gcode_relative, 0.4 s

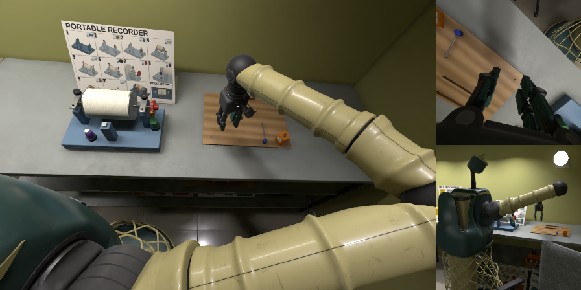R 616 -306 157, 0 1 -100, -62 79 1, 43. Base. Camera 156 -325 752, 51 4 -86, 27 -96 11

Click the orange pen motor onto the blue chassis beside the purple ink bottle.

G91 G1 X35.8 Y-102.0 Z-18.5
